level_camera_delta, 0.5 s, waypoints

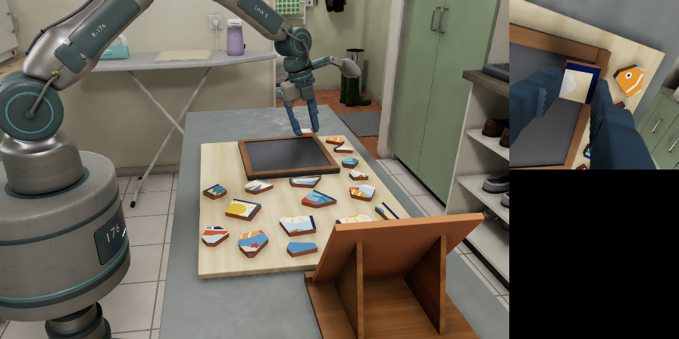R 158 428 1146, 25 97 3, 96 -25 13, 35. Base. Camera 1355, -1 44 90, 100 2 0

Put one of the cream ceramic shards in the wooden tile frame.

R500519497501501499497 B500500500
